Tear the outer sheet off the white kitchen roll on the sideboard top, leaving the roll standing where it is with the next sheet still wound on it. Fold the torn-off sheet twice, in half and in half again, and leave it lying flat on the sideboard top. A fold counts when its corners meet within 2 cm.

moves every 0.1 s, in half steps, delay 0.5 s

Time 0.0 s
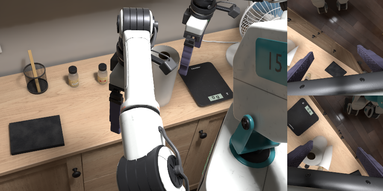C550 R548696452500600501461500408128e619645469 L501680386500600500461500408128e509627313

hold
R500506500 L500506500
R500518500e500518500 L500518500e500518500
R500534500e500534500 L500534500e500536500
R500546500e500544500 L500546500e500544500
R500552500e501546502 L500552500e497544497
R500548500e501546502 L500548500e498542500
R500540500e500542500 L500540500e500540500
R500538500e500540500 L500538500e500540500
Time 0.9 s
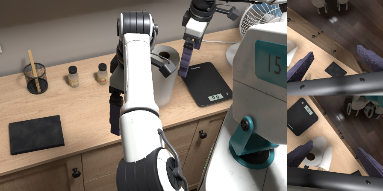C550 R548699452500600501461500408128e619647469 L501683386500600500461500408128e509628313

R500536500e500538498 L500536500e502540500
R500526500e499532496 L500526500e505536503
hold
R500500500
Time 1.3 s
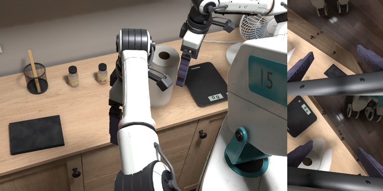C550 R548709452500600501461501408128e619656469 L501694386500600500461500408128e508638312

hold
hold
hold
R497502512500508500487 L502510509502494492492
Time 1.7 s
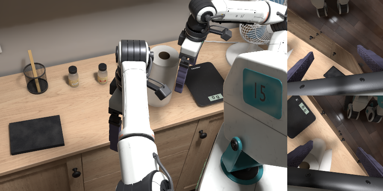C550 R548716452500600501461500408128e619665469 L501700386500600500461500408128e509647313

R496504526502518500473 L507520522504486484484
R491506543503532503500 L510534542505474472500
R489506559505544505466 L513546555507464463475
R486506571505550505500 L515552564509460457500
R486506573505552503487 L516552568509458455484
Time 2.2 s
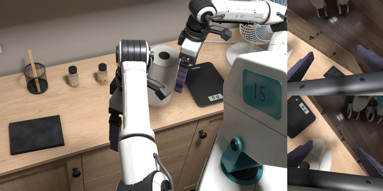C550 R548715452500600501461500408128e619665469 L501700386500600500461500408128e509647313

R487508575505554503500 L515552570509456455500e459550516
R488508573507554504493 L515552572510456453492e459552508
R489508569507552504500 L514552574512456453500e456558503
R488506565507548504500 L510550573511456455491e457562497
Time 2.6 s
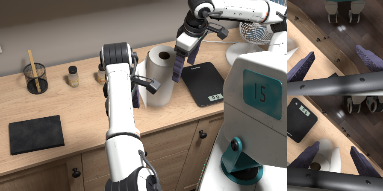C550 R546717463498600503438501422088e620666469 L504708396523597507484511402103e500655319

R491504551505536503500 L509550570511456455500e460564496
R494502532503522503500 L508548572512456453492e460568494
R498502514501510502500 L508548572512456453500e464570495
R499500506502504500500 L506546574512456453492e468576494
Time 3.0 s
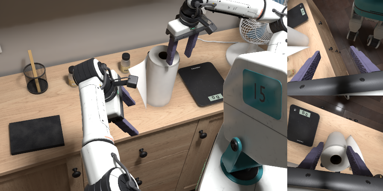C550 R544718479497600508412501453068e618665469 L507720412550583525521516404088e491667322

L502546573509456455500e472584495
L500546572509456455492e476594496
R500500498 L501548570511454455500e482602499
L501548570511454455496
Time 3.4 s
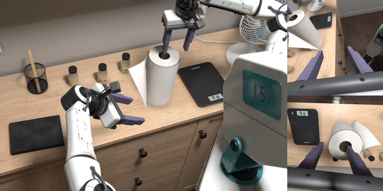C550 R542719488497599511403500476068e617664469 L510731427563560549556509418071e483682322

L497546567511456455500
L497542561510460459500
L496532547507470471500
L497520530505480481500
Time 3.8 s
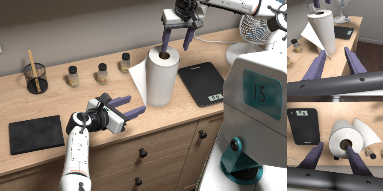C550 R542719489497599512403500477068e617664469 L510741443559535573580489440055e478702322

L497508514504488491500
L499502504
hold
hold
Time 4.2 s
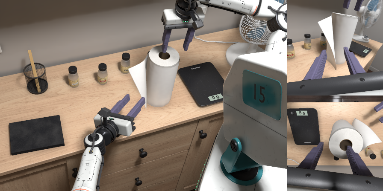C550 R542719488497599512403500476068e617664469 L510750456544515589587467463051e479722323

hold
hold
R500514502 L504500509
R499530504 L509502521
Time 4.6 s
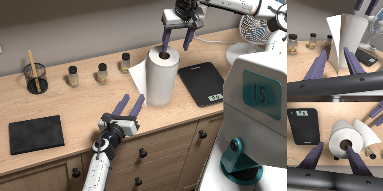C550 R542719489497599512403500476068e617664469 L510753460536509593587461470051e481732324

R500544506 L513504530
R500550506 L512504534
R499546506 L514502534
R499536504 L514502534
R500520502 L511502530
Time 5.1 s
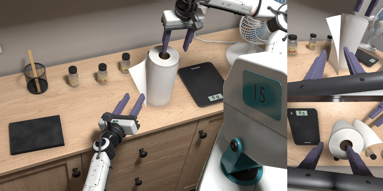C550 R542722489497599512403500476068e617666470 L511753462536509593587461470051e482732326

L509502523
L505502512
hold
L498500501
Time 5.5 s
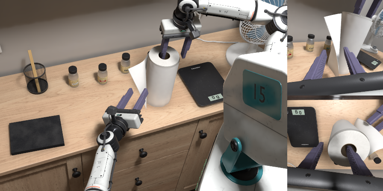C550 R542732490497599512403500476068e617670472 L514754470536509593587461470051e486732333

R500500500500500500462 L498500500500500500460
L500500500500500500460
L500500500500500500460
hold
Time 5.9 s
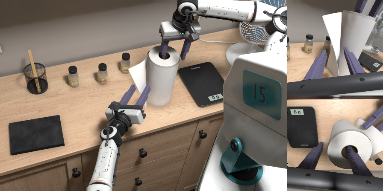C550 R542732490497599512403500476068e618670472 L515754473536509593587461470051e488733337

L500500500500500500471
hold
hold
hold
hold
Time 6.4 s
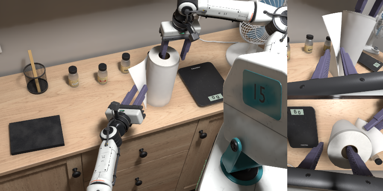C550 R542733490497599512403500476051e618670472 L515754473536509593587461470010e488733337

hold
hold
hold
hold
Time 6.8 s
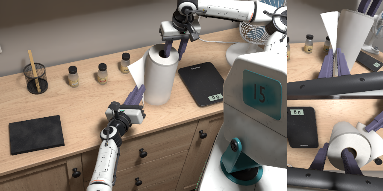C550 R542732490497599511403500476039e618670472 L515754473536509593587461470007e488733337

hold
R500500500
hold
L496498499502502507500
L492494498507504514500
L484490496510506525500
L483488494513508536500
L480484491512510540500
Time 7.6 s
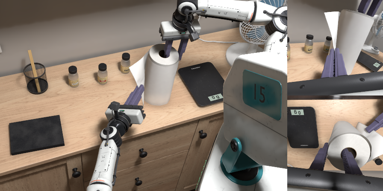C550 R542732490498599511403501476038e617670472 L515754473536509593587461470002e488733337

L482478489507508537500
L485472486497506528500
L490466483484504521500e481398495
Re500498500 L489460477477504517500e486370497
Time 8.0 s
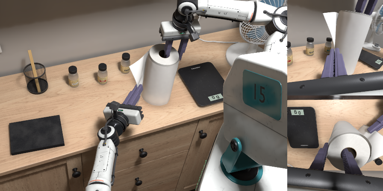C550 R542732490498599511403501476038e617670472 L513753472538509592590475465002e487731336

L487456472473502516500
L480454464474504520500
L480448458475508525500
L477444453474512529500
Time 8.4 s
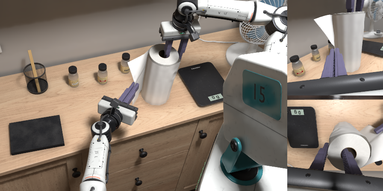C550 R541732490497599511403500475038e618670473 L509748470540517590591499460002e484718335

L478442449476514531500
L476444447476514531500
L474450448475514533500
L477462453474518537500
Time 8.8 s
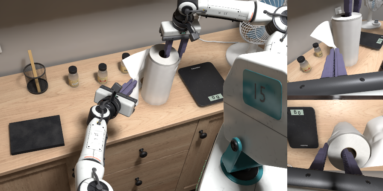C550 R542732490498599511403500476038e618670472 L506739464539536585590503457002e484696334

L480476456472520538500
L482488458471520542500
L484496459470520544500
L483498461468520544500e537484526
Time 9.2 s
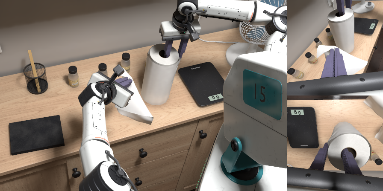C550 R542732490498599511403500476038e617670472 L500725452534561571583516447002e494669331

L481498462471518542500e527492523
L486500476481512528500e505506512
Le481520501
Le470526497
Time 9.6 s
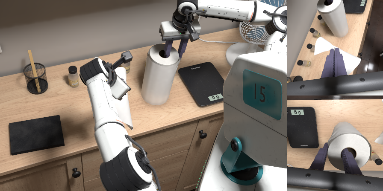C550 R542732490498599511403501476038e617670472 L496720442521582552568526431002e505660335

L500500500e468528496
Le469532498
Le471534501
R500500500500500502530 L497500495497502505500e480528505
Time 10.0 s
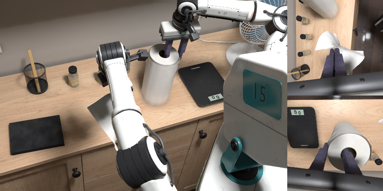C550 R542732490498599511403500476038e617670472 L493720435504593536553528420002e506661338

L490498483487508519500e503508513
L486496474478514531500
R500500502502500500500 L489494477481512528500
L492496483487508517500
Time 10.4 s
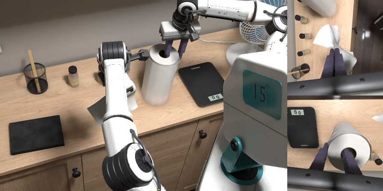C550 R542732490498599511403500476038e617670472 L493720435504593536553528420002e500668337

L496500491494504509500
L499500498
hold
hold
